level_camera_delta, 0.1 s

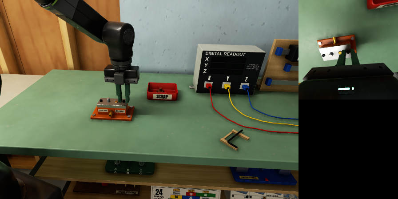R -86 348 620, 1 100 1, 99 -1 -12, 17. Camera 415, 1 49 87, 100 -2 0

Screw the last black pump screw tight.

R500500500500500500497
